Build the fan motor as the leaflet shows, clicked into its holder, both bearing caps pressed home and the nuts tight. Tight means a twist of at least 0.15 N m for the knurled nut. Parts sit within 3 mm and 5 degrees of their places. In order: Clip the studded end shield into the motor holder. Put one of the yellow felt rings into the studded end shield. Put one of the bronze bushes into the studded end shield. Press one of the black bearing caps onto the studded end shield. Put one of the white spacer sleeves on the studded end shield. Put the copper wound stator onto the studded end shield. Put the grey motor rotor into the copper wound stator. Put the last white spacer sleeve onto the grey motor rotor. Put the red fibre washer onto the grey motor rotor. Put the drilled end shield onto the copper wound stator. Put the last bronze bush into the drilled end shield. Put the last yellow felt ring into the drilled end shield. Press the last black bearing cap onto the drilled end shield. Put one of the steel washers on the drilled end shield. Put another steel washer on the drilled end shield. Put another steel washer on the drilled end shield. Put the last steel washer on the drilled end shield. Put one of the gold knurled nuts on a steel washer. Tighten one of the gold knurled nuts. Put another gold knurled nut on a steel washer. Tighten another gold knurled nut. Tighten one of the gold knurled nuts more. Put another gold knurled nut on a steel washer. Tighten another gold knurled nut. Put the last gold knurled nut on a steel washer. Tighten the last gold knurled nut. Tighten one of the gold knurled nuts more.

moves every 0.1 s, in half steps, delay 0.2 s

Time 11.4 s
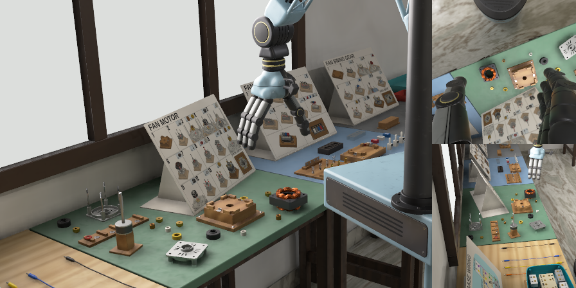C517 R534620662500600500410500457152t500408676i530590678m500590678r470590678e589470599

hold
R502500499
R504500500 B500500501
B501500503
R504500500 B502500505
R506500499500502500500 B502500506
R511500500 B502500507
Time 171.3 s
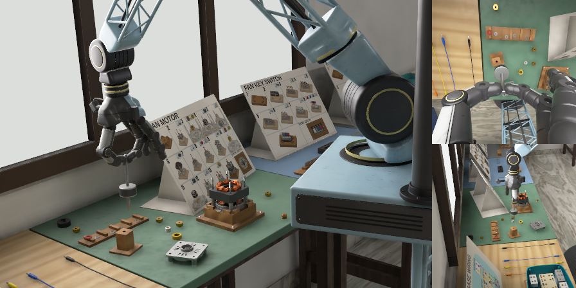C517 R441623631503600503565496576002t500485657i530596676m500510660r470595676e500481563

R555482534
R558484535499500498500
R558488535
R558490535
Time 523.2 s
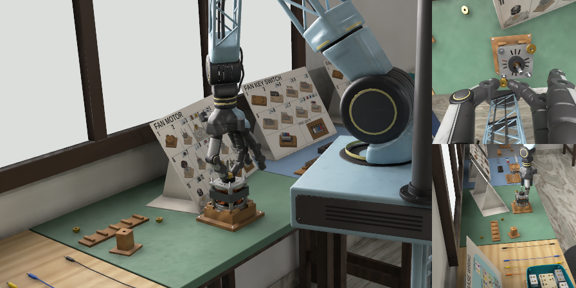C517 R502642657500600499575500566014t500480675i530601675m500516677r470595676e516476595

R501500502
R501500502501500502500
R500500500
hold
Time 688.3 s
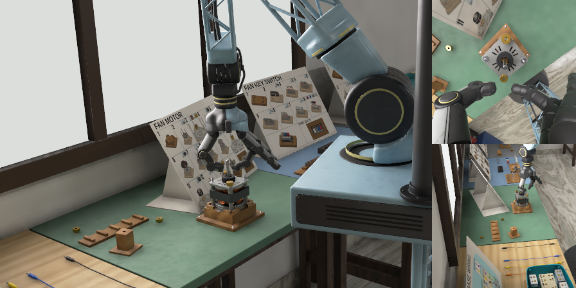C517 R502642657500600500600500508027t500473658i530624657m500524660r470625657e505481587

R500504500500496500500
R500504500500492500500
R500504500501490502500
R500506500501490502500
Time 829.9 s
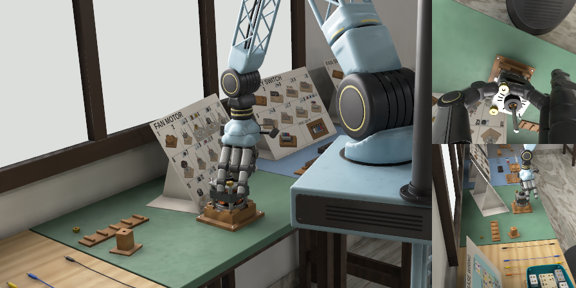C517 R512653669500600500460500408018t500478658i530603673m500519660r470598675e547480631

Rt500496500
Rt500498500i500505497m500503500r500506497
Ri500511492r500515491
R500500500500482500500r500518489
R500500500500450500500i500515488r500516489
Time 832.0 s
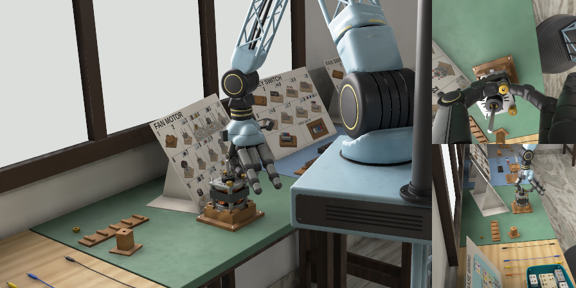C517 R512653669500600500547500412017t500478658i530624658m500518661r470622660e558482638

Rt500505497i500492506m500491495r500494505
R500500500500518500500i500492506r500492506
R500498500500550500500t500506498i500492506m500491496r500492506
R500498500500572500500i500492505r500494505e465490476
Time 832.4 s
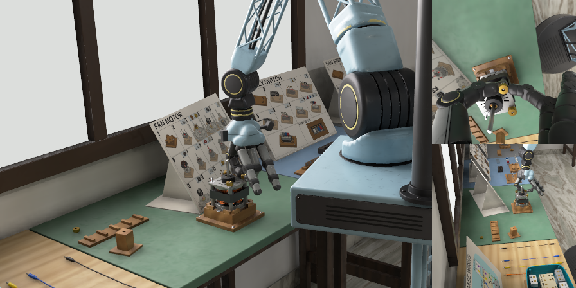C517 R513653669500600500543500410015t500478657i530615665m500517659r470616665e558482637

R500498500500578500500i500492505r500493505
R500498500500580500500i500493505r500496503
R500500500500580500500i500492505m500491496
R500498500500562500500i500496502
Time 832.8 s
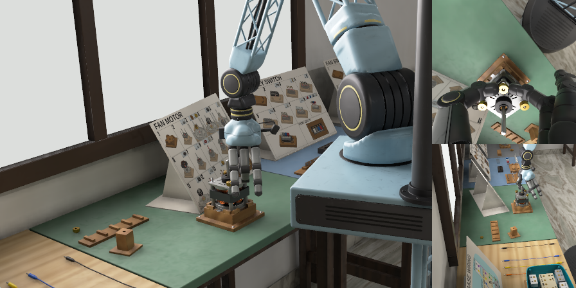C517 R512653669500600500480500402015t500479657i530606672m500517660r470608671e551481633

R500498500500528500500i500501499
R502500499500506500500i500500499
Ri500497501
hold
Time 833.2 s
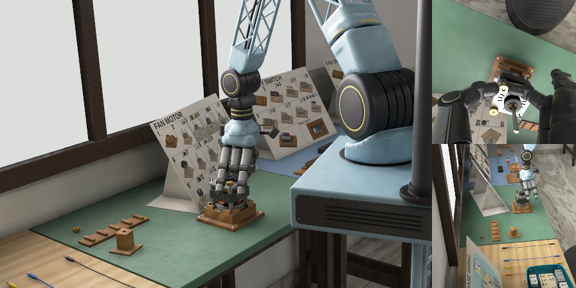C517 R512653669500600500460500408014t500479657i530600674m500517660r470608671e548480631

R500498500t500502499i500500501m500495498
Rt500501500i500503499m500499500
Rt500499500i500502499m500501500
hold
Rt500499499m500501499
Rt500499499
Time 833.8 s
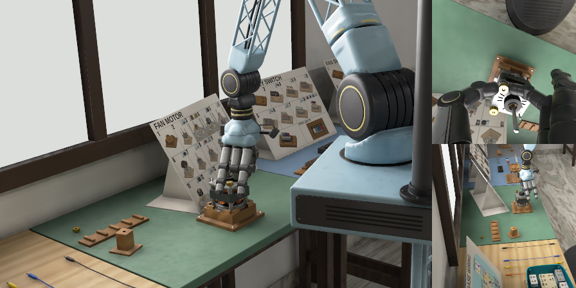C517 R512653669500600500460500408018t500477657i530602673m500519660r470608671e548480631

Rt500496500m500504500
Rt500496500m500503500
Rt500498500i500505497m500503500r500504497
Ri500514491r500508495
R500500500500482500500t500500501i500515490r500506496
R500500500500450500500i500513490r500511491
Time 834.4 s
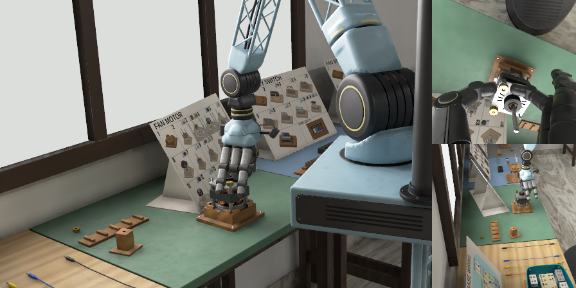C517 R512653669500600500460500408025t500474657i530605671m500522660r470609670e548480631

R500500500500428500500i500509492r500509492
R500500500500420500500i500507494r500509492
R500500500500420500500r500506495
R500500500500420500500
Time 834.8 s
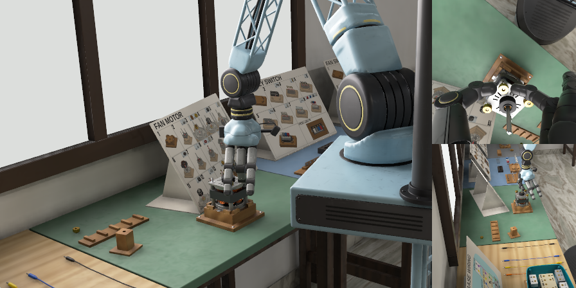C517 R512653669500600500499500400025t500474658i530621660m500523660r470620661e553481634

R500500500501438502500
R500500500501472502500
hold
R500500500
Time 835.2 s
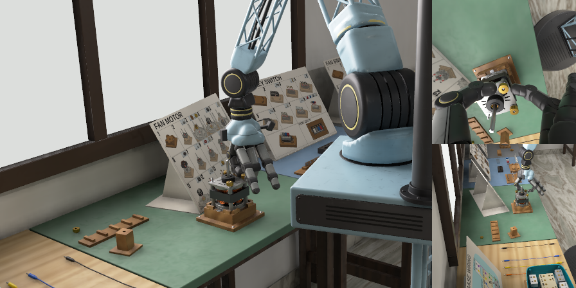C517 R512653669500600500548500412025t500474658i530624657m500523660r470625657e559482637

hold
hold
R500500500500500500500
hold
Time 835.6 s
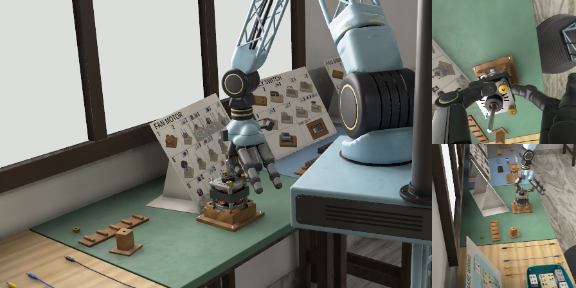C517 R512653669500600500548500412025t500474658i530624657m500523660r470625657e559482637

hold
Rt500504500m500497500
Rt500505500m500495500
Rt500505500
Rt500504500m500495500
Rt500499500m500499500
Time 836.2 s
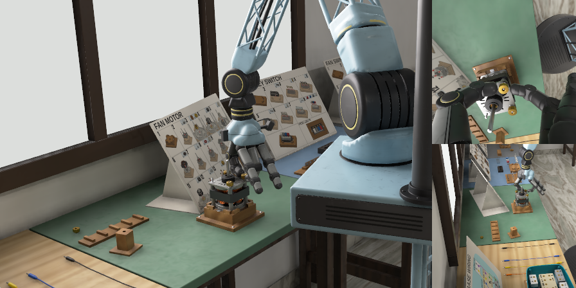C517 R512653669500600500548500412019t500478658i530624657m500519660r470625657e559482637

Rt500501498i500498502m500496498r500498502
Rt500503497i500493506m500493496r500493506
Rt500505497i500493506m500491495
R500500500500518500500i500492506m500492496r500492506
R500498500500550500500t500506498i500492506m500491496r500492506e473492484
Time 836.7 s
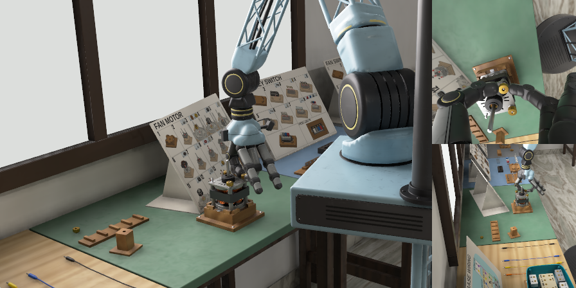C517 R512653669500600500548500412016t500478657i530620661m500517659r470620661e559482638

R500498500500570500500i500492506r500492506e463490477
R499498498500578500500i500492505r500492505
R500500500500578500500i500492505r500492505
R500500500499578498500i500493504r500492505
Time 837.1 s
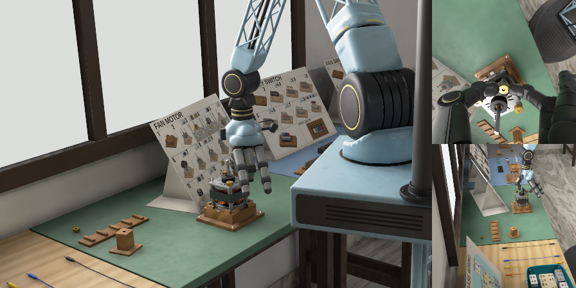C517 R512653669499600500511500401015t500479657i530611668m500517659r470611668e552481634

R500498500499560498500i500492504r500492504
R500498500500528500500
Ri500494503r500496502
R502500499500500500500i500494503r500495502
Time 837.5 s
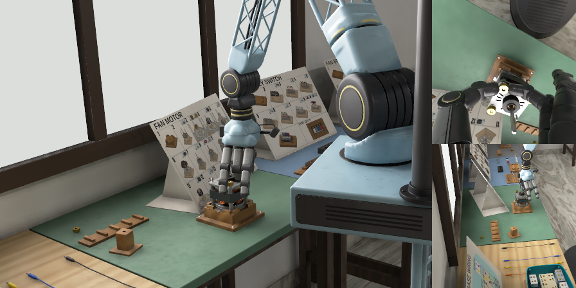C517 R512653669500600500462500407015t500479658i530601673m500517659r470600674e548480631

hold
Rt500503499i500499500m500495498r500499500
Rt500501500i500503498m500499500r500503499
Rt500499500i500504498m500501500
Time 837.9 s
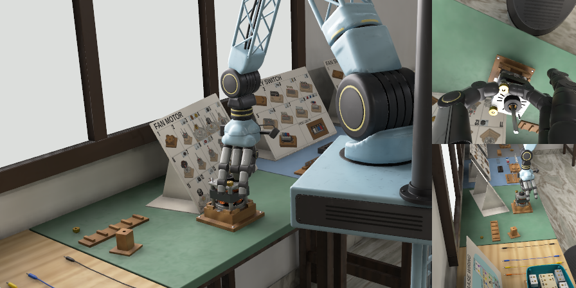C517 R512653669500600500462500408015t500479658i530595676m500517659r470595676e548480631

hold
Rt500499500m500501500
Rt500498500
Rt500496500m500503500
hold
Rt500498500i500506497m500503500r500506496
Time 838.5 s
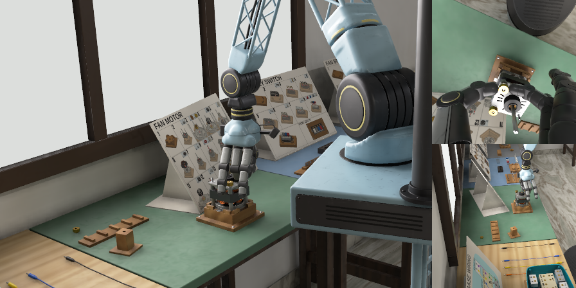C517 R512653669500600500462500408020t500476658i530599674m500520660r470599675e548480631

Ri500515491r500516490
R500498500500482500500i500518488r500516490
R500498500500450500500i500516489r500514490
R500500500500428500500i500511492r500511492
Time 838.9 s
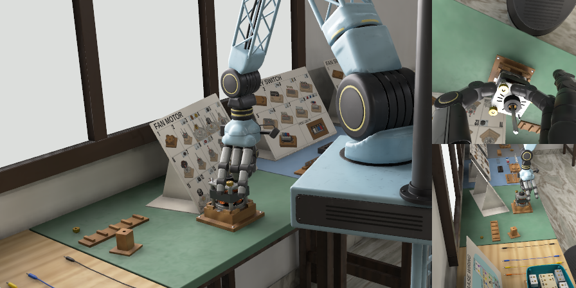C517 R512653669500600500467500406025t500474658i530612667m500523660r470612667e548480631

R500500500500422500500i500507494r500509493
R498500501500422500500
R500500500500422500500i500502498
R500500500501440502500i500502499r500501499
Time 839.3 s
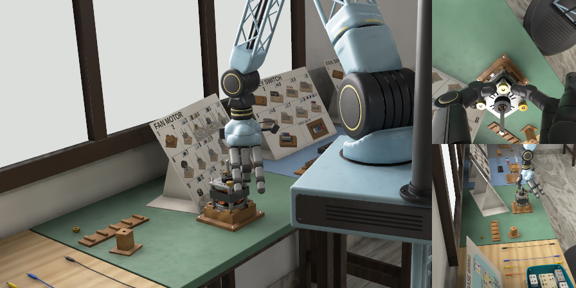C517 R512653669500600500522500403025t500474658i530623658m500523660r470623658e555481635

R500500500501472502500
hold
hold
hold
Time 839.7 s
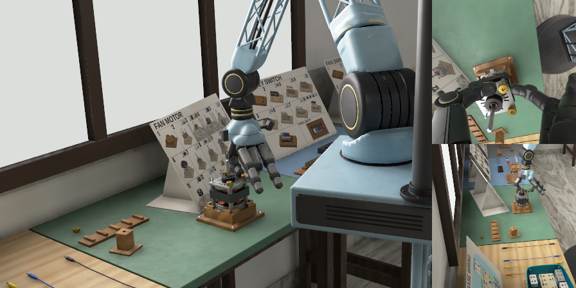C517 R512653669500600500549500413025t500474658i530625657m500523660r470624657e559482637

Rt500504500m500496500
Rt500505500m500495500
Rt500505500m500495500
R500500500t500504500m500495500
Rt500499500m500499500
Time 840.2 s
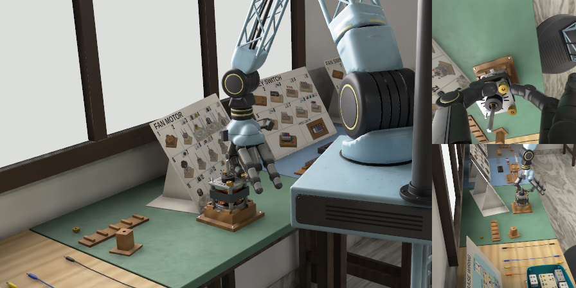C517 R512653669500600500548500412018t500477658i530625657m500519660r470624657e559482637

Rt500500499i500499501m500496498r500499501
Rt500503498i500495504m500493496r500493506
Rt500505497i500492507m500491495
R500500500500518500500i500493506r500492506
R500500500500550500500t500506498i500492506m500491496r500492506
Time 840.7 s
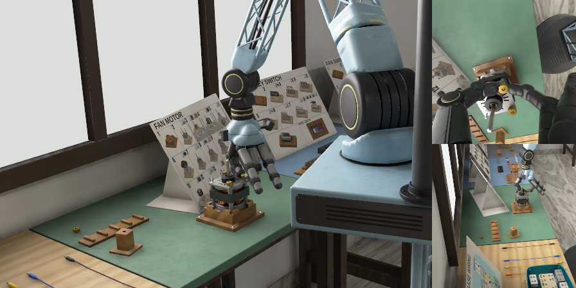C517 R512653669500600500548500412015t500478658i530621660m500517660r470621660e559482637

R500498500500570500500i500491506r500492506
R500498500500578500500i500493505r500492505e461492478
R500500500500578500500i500492505r500492505e461494476
R500500500500578500500i500492505r500492505e464496479
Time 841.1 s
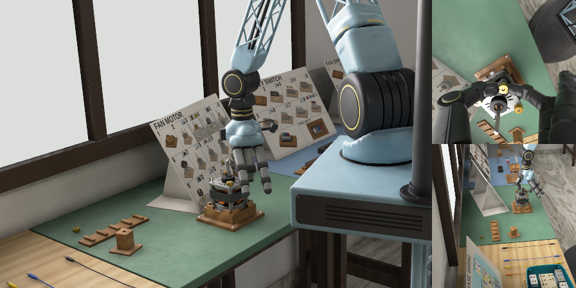C517 R512653669499600500511500401014t500479658i530611668m500516660r470611668e553481634

R502498499500560500500r500492505
R500500500499528498500i500495503r500493504
R500500500499506498500
R502500499500500500500
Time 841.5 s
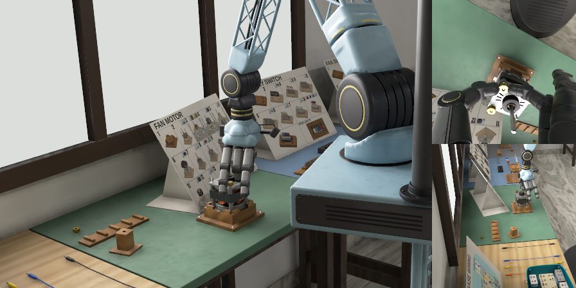C517 R512653669500600501462500407014t500479658i530603673m500516660r470601674e547480631

hold
hold
Rt500503499m500495498
Rt500499500m500499500
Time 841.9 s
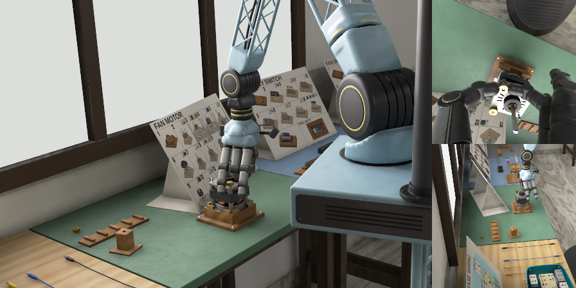C517 R512653669500600500462500408015t500479658i530600674m500517660r470598675e547480631

Rm500501500
Rt500499500
R500500500t500499500m500501500
Rt500499500m500501500
Rt500496500m500504500
Rt500495500
Rt500497500i500505497m500503500r500505497
Rt500499500i500513491m500502500r500515491
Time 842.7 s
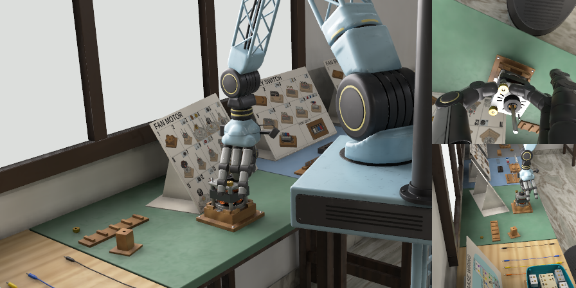C517 R512653669500600500462500408023t500475658i530600674m500521660r470598675e547480631

R500500500500482500500t500501500i500518488r500520487
R500500500500450500500i500515489
R500500500500428500500i500511491r500511491
R500500500500422500500r500507494
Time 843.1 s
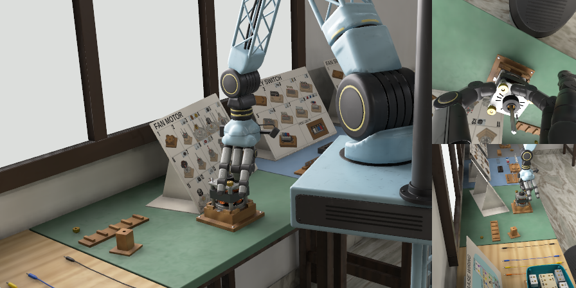C517 R512653669500600500478500402025t500474658i530619662m500523660r470617664e549480632

R500500500500422500500i500503497
R500500500500422500500r500503497
R500500500500440500500i500503497
R500500500500472500500
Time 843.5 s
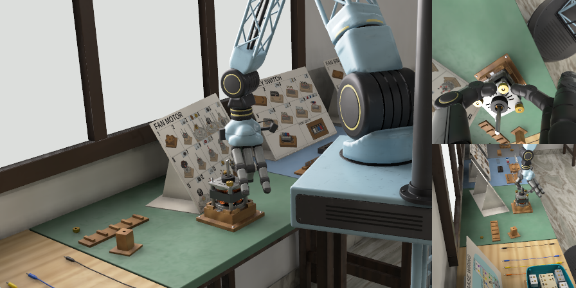C517 R512653669500600500537500407025t500474658i530617664m500523660r470623658e557482636

hold
Ri500506495
hold
Rt500503500i500509492m500496500
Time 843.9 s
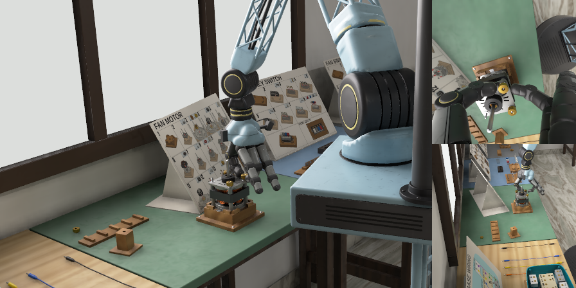C517 R512653669500600500548500412025t500474658i530616665m500523660r470624657e558482637

Rt500505500m500495500
Rm500495500
Rt500504500m500495500
Rt500499500m500499500
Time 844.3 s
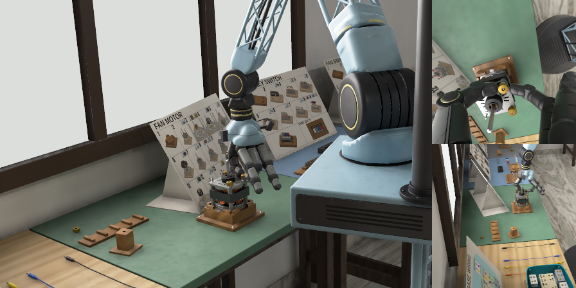C517 R512653669500600500548500412018t500478658i530620661m500519660r470624657e558482637

Rt500501499i500503497m500496498r500498502
Rt500503498i500499500m500493496r500495504
Rt500505497i500495504m500491495r500493506
R500500500500518500500i500494505r500492506
R500500500500548500500t500506498i500495503m500491496r500492506
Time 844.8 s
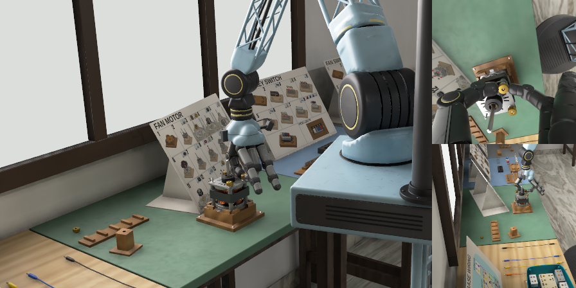C517 R512653669500600500548500412016t500478657i530615665m500517660r470620660e558482637

R500498500500570500500t500506498i500496502r500492506
R500498500500578500500i500496502m500491496r500492505e465492476
R500500500500580500500i500492505r500492505e462492475
R500500500500578500500i500492505r500492505e466494478
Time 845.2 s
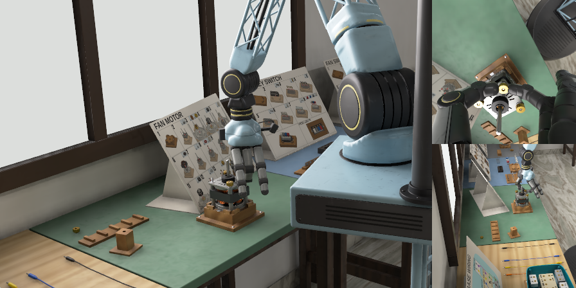C517 R512653669500600500504500400015t500479657i530609669m500517660r470610668e553481634

R502498499500560500500i500493504r500492505
R502498499500528500500r500492504
R500500500500506500500i500497501r500492504
hold
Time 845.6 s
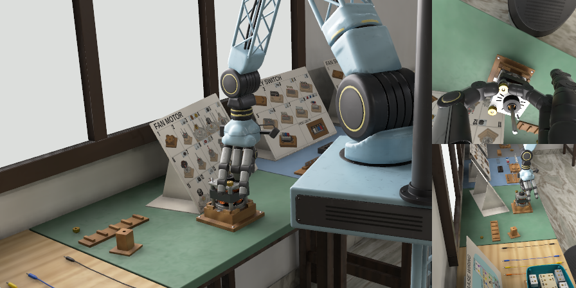C517 R512653669500600500462500408014t500479658i530600674m500516660r470600674e547480631

Ri500497501
Rt500503499i500499500m500495498r500499500
Rt500501500i500501500m500499500r500502499
Rt500499500i500502499m500501500
hold
Rt500499500
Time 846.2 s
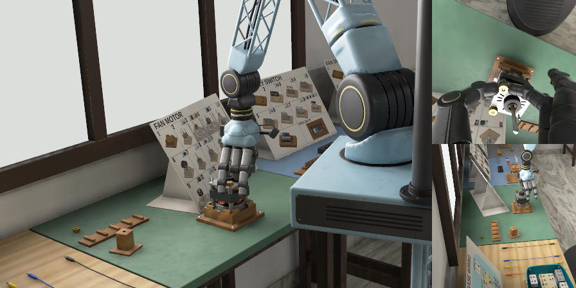C517 R512653669500600500462500408017t500478658i530599675m500518660r470597675e547480631

Rt500498500m500501500
Rt500495500m500504500
Rm500504499
Rt500498500i500506497m500504500r500507496
Ri500514492m500502500r500516491
R502500499500482500500t500501500i500516490r500520488
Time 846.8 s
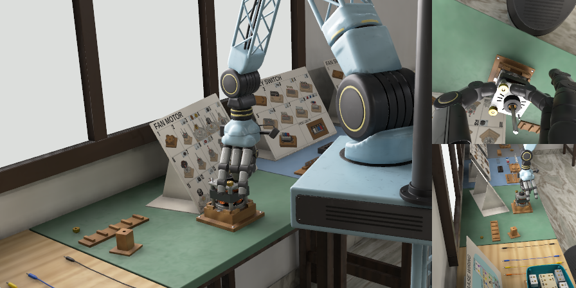C517 R512653669500600500462500408026t500474658i530602673m500522660r470601673e547480631

R502500499500452500500i500516489r500517488
R500500500500430500500i500512491r500511491
R500498500500422500500i500508493r500507494
R498500501500420500500i500504496
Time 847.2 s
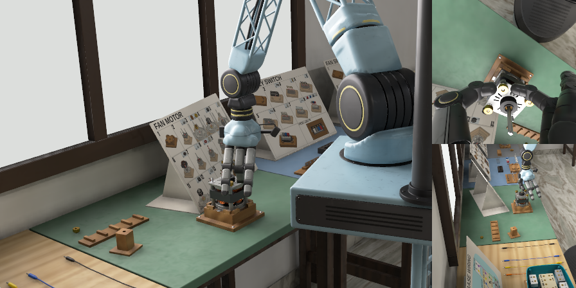C517 R512653669500600500492500400025t500474658i530620661m500523660r470620661e551481633

R500500500500422500500i500503498r500503498
R500500500501440502500
R500500500501472502500
hold
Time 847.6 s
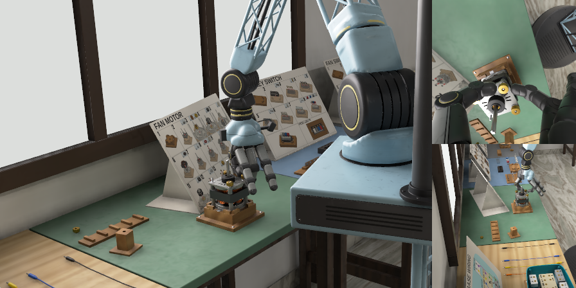C517 R512653669500600500548500412025t500474658i530625657m500523660r470625656e558482637

hold
hold
Rt500503500m500497500
Rt500505500m500495500
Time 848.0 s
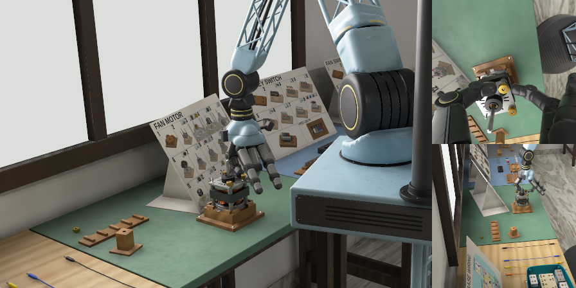C517 R512653669500600500548500412025t500475658i530625657m500523660r470625657e559482637

hold
Rt500504500m500495500
Rt500498500m500499500
Rt500500499i500499501m500497498r500499501
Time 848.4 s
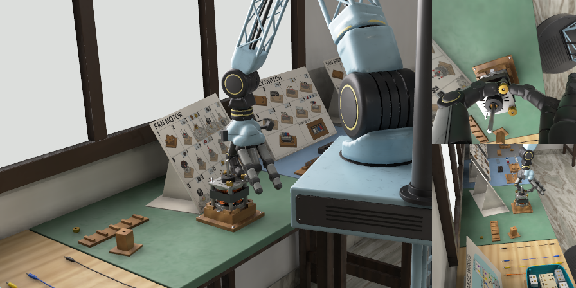C517 R512653669500600500548500412018t500477658i530625657m500518660r470625657e559482637

Rt500503498i500494505m500494497r500495504
Rt500506497i500493506m500491495r500491507
R500500500500516500500i500492506m500492496r500492506
R500498500500548500500t500506498i500492506m500491496r500492506
R500498500500572500500i500492506r500492505
R500498500500578500500i500492505r500492505
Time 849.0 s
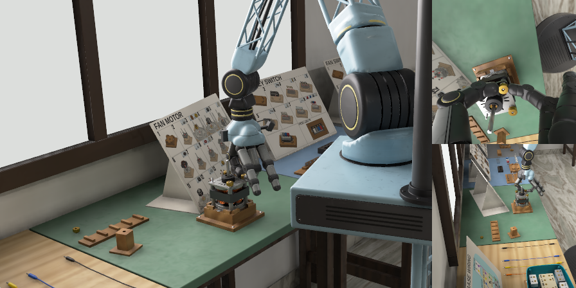C517 R512653669500600500539500408015t500478657i530616664m500517659r470616664e557482636

R500498500500578500500i500492505r500492505
R500500500500578500500i500492505r500492505e461494478
R502500499500560500500i500492505r500492505e468496482
R502498499500528500500i500492504r500491504
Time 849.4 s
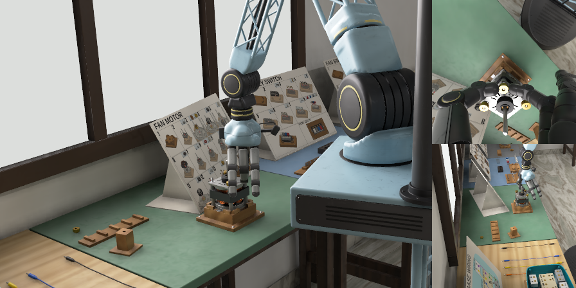C517 R512653669500600501481500402015t500479658i530607670m500517660r470606670e549481632

hold
R502500499500500500500r500495502
Ri500497501
Rt500503499i500499501m500495498r500500501
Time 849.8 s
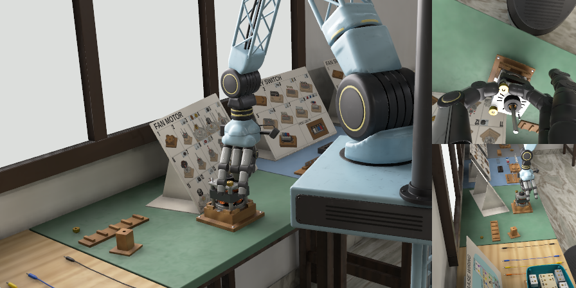C517 R512653669500600500461500408015t500479658i530597675m500517660r470596675e547480631

Rt500501500i500501500m500499500r500501499
Rt500499500m500501500r500501499
hold
Rt500499500m500501500
Rt500498500
Rt500496499m500503499
Rt500496499
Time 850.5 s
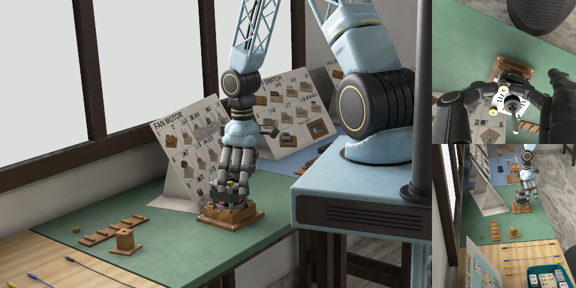C517 R512653669500600500462500408019t500477658i530598675m500519660r470596675e547480631

Rt500498500i500507496m500503500r500507497
Ri500515491r500514493
R498498501500482500500t500501501i500520487r500516490
R500498500500450500500i500516489r500516489
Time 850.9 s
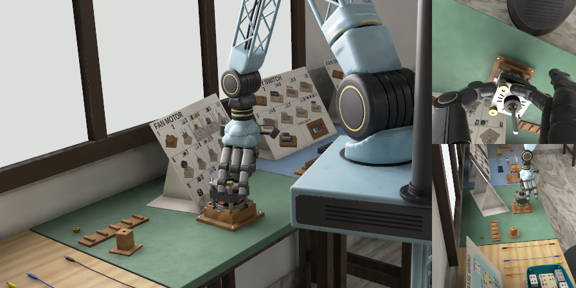C517 R512653669500600500462500408025t500474657i530604672m500522660r470603672e547480631

R500500500500428500500t500501500i500512491r500513491
R500500500500422500500i500507494
R500500500500422500500i500504496r500506495
R500500500500422500500
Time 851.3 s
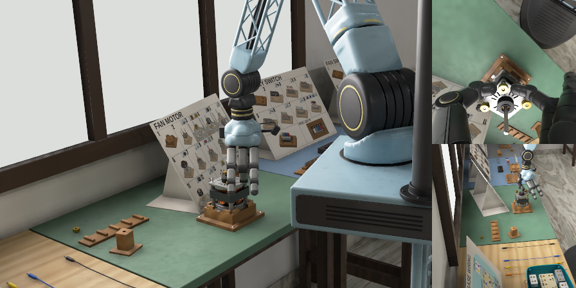C517 R512653669500600500508500400025t500475658i530622659m500522660r470621660e553481634

R500500500500440500500
R500500500500472500500i500501499
hold
R500500500
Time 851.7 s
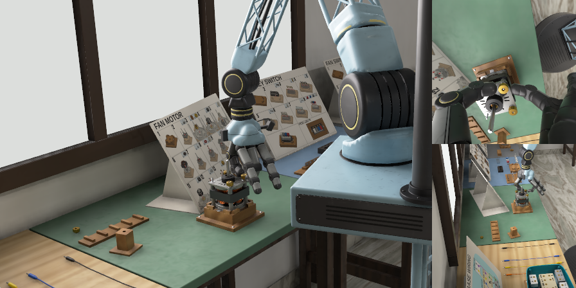C517 R512653669500600500548500413025t500475658i530624657m500522660r470624657e559482637

hold
Rt500504500m500497500
Rt500505500m500495500
hold
Rt500504500m500495500
